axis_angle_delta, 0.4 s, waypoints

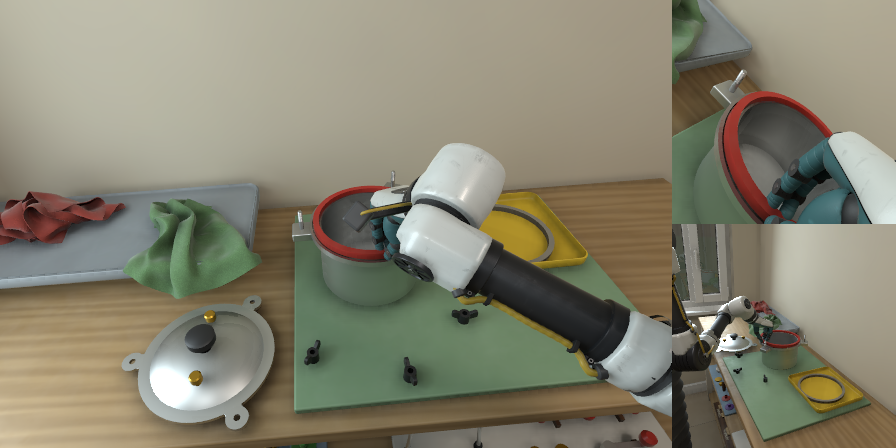R 433 -357 916, 9 -7 -99, 79 -61 11, 2, tips 16 37 123, 23 55 126, 7 54 124, -10 43 56, -22 42 51. Base. Camera 233 46 1321, 46 -63 -62, -83 -56 -5

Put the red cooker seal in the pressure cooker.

position: 0.2 -0.1 -0.3; rotation: 0.58 0.81 -0.01 8.4; gripper: 0.0; thumb: 0.0 1.6 -0.6; index: -0.2 -1.1 -0.4; middle: -0.2 -0.8 -0.5; ring: 0.0 0.0 0.0; little: 0.1 -0.1 0.0
base: 0.0 0.0 0.0
